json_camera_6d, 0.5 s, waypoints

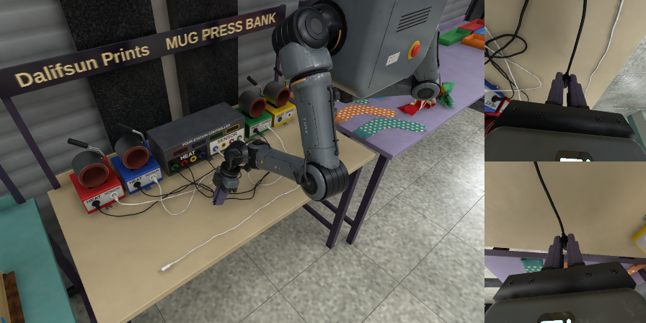R 394 -168 1473, 13 58 80, -85 -35 39, 13. L -87 140 1116, -32 81 49, 45 59 -67, 13. Base. Camera 1730, 0 -75 -66
{"right": {"position": [0.394, -0.168, 1.473], "rotation": [-0.512, 0.736, -0.443, -0.848, -0.353, 0.395], "gripper": 0.013}, "left": {"position": [-0.087, 0.140, 1.116], "rotation": [0.830, -0.007, 0.557, 0.454, 0.588, -0.669], "gripper": 0.013}, "base": [0.000, 0.000, 0.000]}

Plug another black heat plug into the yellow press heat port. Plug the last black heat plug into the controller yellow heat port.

{"right": {"position": [0.324, -0.186, 1.480], "rotation": [-0.057, 0.830, -0.555, -0.998, -0.042, 0.041], "gripper": 0.000}, "left": {"position": [-0.116, 0.062, 1.178], "rotation": [0.933, 0.318, 0.169, -0.089, 0.659, -0.747], "gripper": 0.000}, "base": [0.000, 0.000, 0.000]}
